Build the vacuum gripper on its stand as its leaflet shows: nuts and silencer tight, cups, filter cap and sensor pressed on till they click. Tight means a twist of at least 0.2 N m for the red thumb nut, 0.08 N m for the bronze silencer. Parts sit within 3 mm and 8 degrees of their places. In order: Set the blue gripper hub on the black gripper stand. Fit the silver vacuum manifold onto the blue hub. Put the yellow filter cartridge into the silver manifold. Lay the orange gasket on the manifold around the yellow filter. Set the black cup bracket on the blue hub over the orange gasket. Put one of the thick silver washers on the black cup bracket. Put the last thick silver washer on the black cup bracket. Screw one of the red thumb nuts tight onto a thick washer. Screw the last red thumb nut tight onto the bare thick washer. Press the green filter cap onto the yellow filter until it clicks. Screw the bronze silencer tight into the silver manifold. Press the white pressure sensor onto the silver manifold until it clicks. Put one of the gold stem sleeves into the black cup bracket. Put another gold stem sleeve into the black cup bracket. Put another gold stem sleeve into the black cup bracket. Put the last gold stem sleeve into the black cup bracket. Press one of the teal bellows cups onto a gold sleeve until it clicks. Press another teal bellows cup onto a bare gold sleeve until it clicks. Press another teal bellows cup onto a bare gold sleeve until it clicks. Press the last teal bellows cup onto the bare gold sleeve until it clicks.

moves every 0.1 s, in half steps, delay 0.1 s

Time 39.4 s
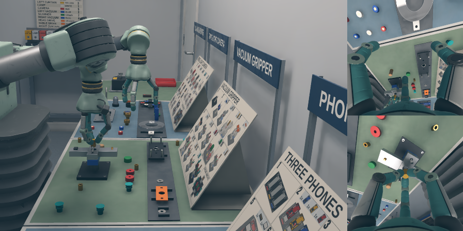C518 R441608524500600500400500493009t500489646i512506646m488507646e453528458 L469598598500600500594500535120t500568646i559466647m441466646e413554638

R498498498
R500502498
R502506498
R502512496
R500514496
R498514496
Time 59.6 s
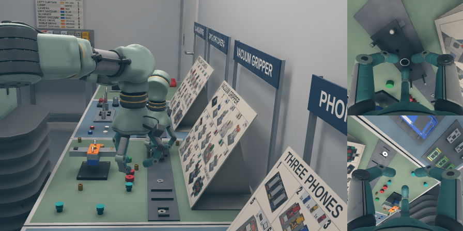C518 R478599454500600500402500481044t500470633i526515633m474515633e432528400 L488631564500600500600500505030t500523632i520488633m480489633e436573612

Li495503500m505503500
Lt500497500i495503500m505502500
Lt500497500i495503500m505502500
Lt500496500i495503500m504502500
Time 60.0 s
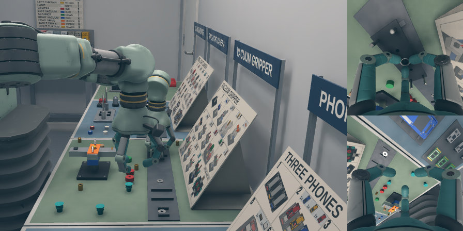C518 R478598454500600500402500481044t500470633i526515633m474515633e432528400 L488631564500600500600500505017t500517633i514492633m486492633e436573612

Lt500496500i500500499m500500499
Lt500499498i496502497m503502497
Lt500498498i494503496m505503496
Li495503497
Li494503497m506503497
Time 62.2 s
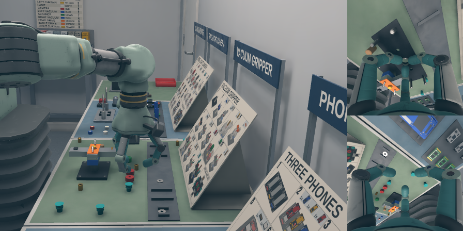C518 R478599454500600500402500481044t500470633i526515633m474515633e432528400 L463610543500600500600500506015t500516632i513493633m487493632e441563607

L393462412
L403472420
L414484431
L437502452
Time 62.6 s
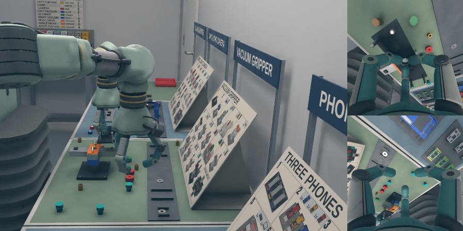C518 R478599453500600500402500481044t500470633i526515633m474515633e432528400 L446605528501600500600499507015t500516632i513493633m487493632e446564595

L458518470
L479520487498500502500
hold
hold
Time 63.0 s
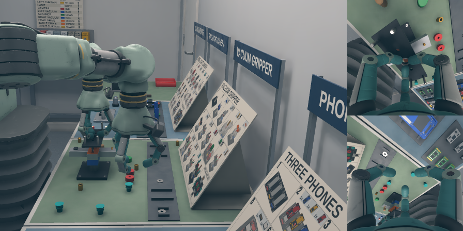C518 R478599453500600500402500481044t500470633i526515633m474515633e432528400 L441608524500600500600500507015t500516632i513493633m487493632e447567591

hold
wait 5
Lt500493496i488505492m512505492
L498498504
hold
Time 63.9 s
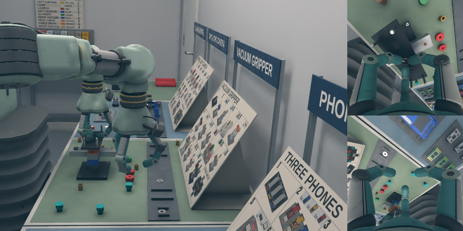C518 R478599453500600500402500481044t500470633i526515633m474515633e432528400 L441608524499600499600501507015t500516632i513493633m487493632e447567591

hold
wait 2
L498498502500498502500
L498500502500498504500
L498504502500498506500
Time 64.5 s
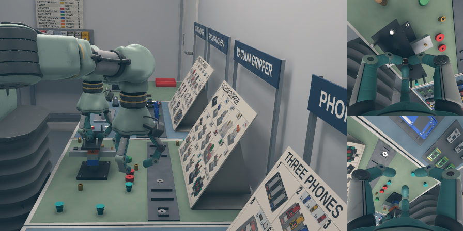C518 R478599453500600500402500481044t500470633i526515633m474515633e432528400 L441608524499600500600501507015t500516632i513493633m487493632e447568592

L498508502
L498510502
L498512500
L496512500
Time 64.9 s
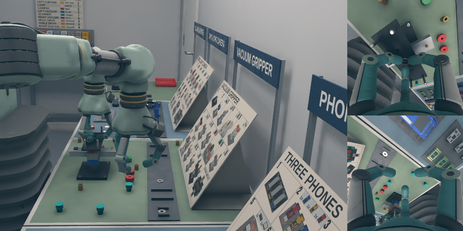C518 R478599453500600500402500481044t500470633i526515633m474515633e432528400 L441610524497600500600503508015t500516632i513493633m487493632e446569592

L498496502
L498490502
hold
hold
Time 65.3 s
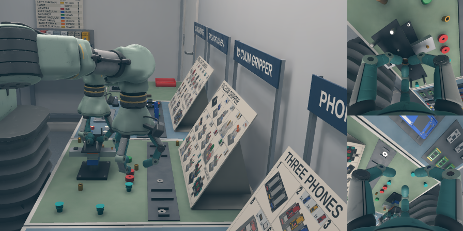C518 R478599453500600500402500481044t500470633i526515633m474515633e432528400 L441610524497600500600503508015t500516632i513493633m487492633e446569592

hold
hold
L498494502
L498492502
L496490500
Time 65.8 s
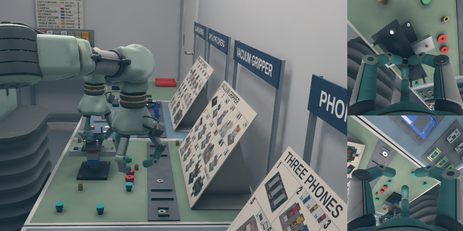C518 R478599453500600500402500481044t500470633i526515633m474515633e432528400 L441610524497600500600503508015t500516632i513493633m487492633e446569592

L496492498
hold
hold
hold
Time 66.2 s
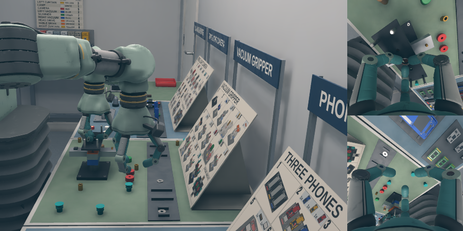C518 R478599453500600500402500481044t500470633i526515633m474515633e432528400 L441609524497600500600503508015t500516632i513493633m487492633e447568591

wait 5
L498500502500500502500
L498502502t500494497i487504492m513505492
L498504502
L498504502
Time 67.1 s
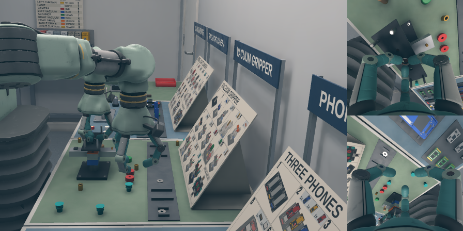C518 R478599453500600500402500481044t500470633i526515633m474515633e432528400 L441610524496600500600504508015t500515632i513492633m487492633e447569591

L496504502
L496504502
L496508502
L498510502
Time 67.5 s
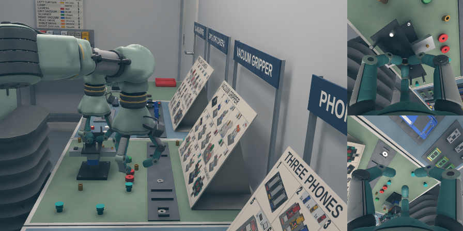C518 R478599453500600500402500481044t500470633i526515633m474515633e432528400 L441611524496600500600504508015t500515632i513492633m487492633e447569592

L498512500
L498512500
L498512500
L496512502
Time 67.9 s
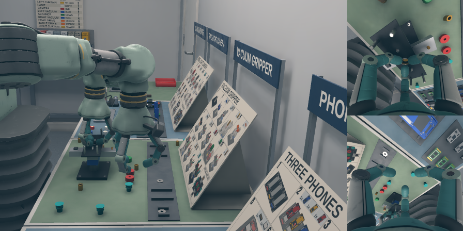C518 R478599453500600500402500481044t500470633i526515633m474515633e432528400 L441613524496600500600504508015t500515633i513492633m487492633e446571592

L496510502
hold
hold
L498496502
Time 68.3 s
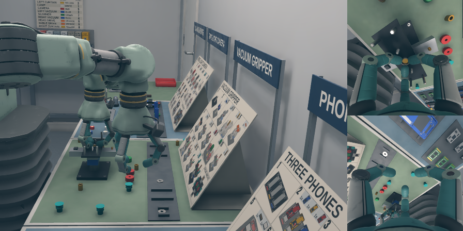C518 R478599453500600500402500481044t500470633i526515633m474515633e432528400 L441614524496600500600504508015t500516633i513492633m487492633e446572592

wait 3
Lt500494496i488506491m512505491
hold
Rt500506500i495498500m504498500 L498498502t500496498i493504495m508503495
Lt500499499i499501499m501501499
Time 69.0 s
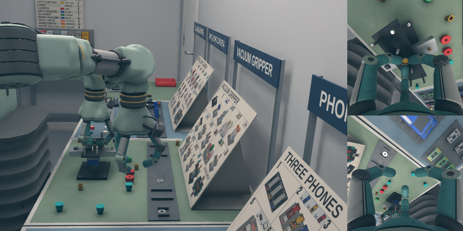C518 R478599453500600500402500481044t500470633i526515633m474515633e432528400 L441614524496600500600504508015t500516633i513492633m487492633e446572592

Rt500505500i496498500m504498500 Lt500501500i501499500m499499500
Rt500500499i499499499m501499499 Lt500503500i502498500m497499500
Rt500504497i493496496m507496496 Lt500504500i504498500m496498500
Rt500499500i499499500m501499500 Lt500505500i505497500m495497500
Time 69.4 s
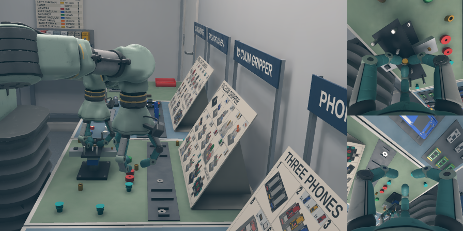C518 R478599453500600500402500481034t500475632i522513632m478513632e432528400 L441614524496600500600504508018t500518633i514491633m486491633e446572592

Rt500503498i494496497m506497497 Li504498500m496498500
Rt500498501i501500501m499501501
Rt500503499i496497498m504498498 Li501500500
Rt500500502i503502503m498501503
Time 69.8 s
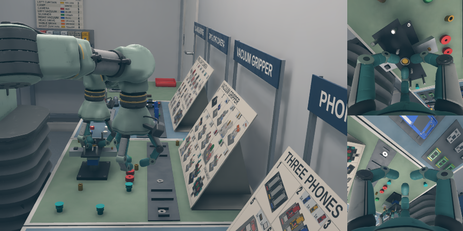C518 R478599453500600500402500481026t500478632i518510631m482510631e432528400 L441614524496600500600504508028t500522633i519489633m481489633e446572592

R499500510i502502502 L496490502
R504508528i503502502 L496468502500498500500
R511520555500502500500 L501444516500488500500
R521532587500508500500 L513424543500468500500
R529544610500516500500 L523426579502442498500
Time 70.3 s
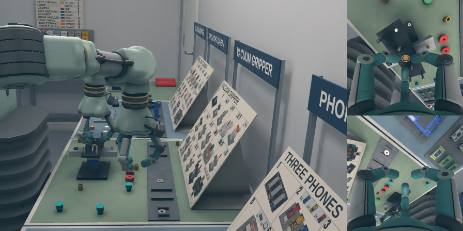C518 R480602461500600500401500483029t500477633i520511632m481511633e436529405 L442606527496600500599504516028t500522633i519489633m481489633e446568593

R532550626500522500500 L533444610502418498500
R532552634500528500500 L536466628504402498500
R532554636500530500500 L538482634504394498500e439488614
R532552636500532498500 L536490630504388500500e434492608
